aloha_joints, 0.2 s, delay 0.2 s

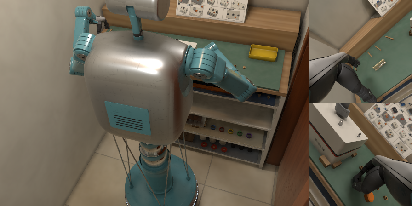R joints 31 34 -45 104 20 -67 39, 494 -173 840, 0 0 -100, 98 17 0, 11, tips 16 29 124, 16 65 125, 7 45 62. L joints 23 34 17 107 37 -94 -4, 482 439 992, 0 0 -100, -100 0 0, 96, tips 15 12 123, 21 -106 124, 4 -106 125. Torso joints 350. Base. Camera -765 -413 1984, 60 29 -74, 32 -94 -10
[0.400, 0.588, 0.303, 1.864, 0.644, -1.642, -0.077, 1.00, 0.015, 0.012, 0.123, 0.021, -0.106, 0.124, 0.004, -0.106, 0.125, 0.539, 0.593, -0.790, 1.812, 0.344, -1.170, 0.674, 0.11, 0.016, 0.029, 0.124, 0.016, 0.065, 0.125, 0.007, 0.045, 0.062, 0.350, 0.000, 0.000, 0.000]

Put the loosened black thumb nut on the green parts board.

[0.400, 0.588, 0.303, 1.864, 0.644, -1.642, -0.077, 1.00, 0.015, 0.012, 0.123, 0.021, -0.106, 0.124, 0.004, -0.106, 0.125, 0.533, 0.589, -0.793, 1.796, 0.337, -1.153, 0.672, 0.00, 0.018, 0.048, 0.118, 0.018, 0.046, 0.119, 0.007, 0.045, 0.062, 0.350, 0.000, 0.000, 0.000]
